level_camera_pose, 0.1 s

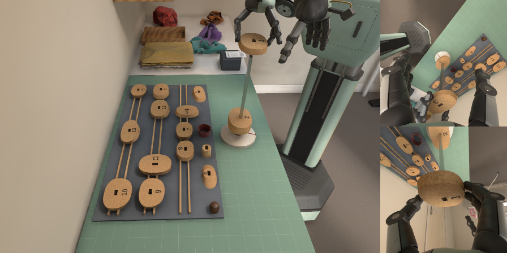R 205 345 809, -13 84 -52, 96 -1 -26, 82, tips 0 -51 145, 23 46 147, 0 49 146, -23 78 145. L 304 318 671, 0 100 1, -79 0 -61, 126, tips 0 76 145, 23 -74 147, 0 -74 147, -23 -74 147. Base. Camera 1575, 0 67 74, 100 0 0
R551586452487584448596499474082t500500500i500500500m500500500r500500500 L576579418500600501421500439126t500500500i500500500m500500500r500500500 B500500500

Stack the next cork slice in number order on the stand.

R551590452488585448597498474067t500517499i500488499m500484499
